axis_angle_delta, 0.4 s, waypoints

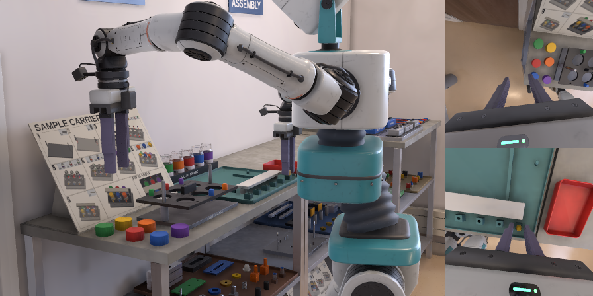R 246 -472 35, 0 0 -100, -26 -97 0, 29. L 494 290 197, 0 0 -100, 0 -100 0, 53. Base. Camera -61 1422 446, 27 -95 -17, -96 -27 -2

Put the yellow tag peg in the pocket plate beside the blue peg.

right position: 0.0 0.0 -0.1; rotation: -0.14 -0.99 -0.03 0.1; gripper: 0.0
left rotation: 0.19 0.88 0.43 0.1
base: 0.0 0.0 0.0
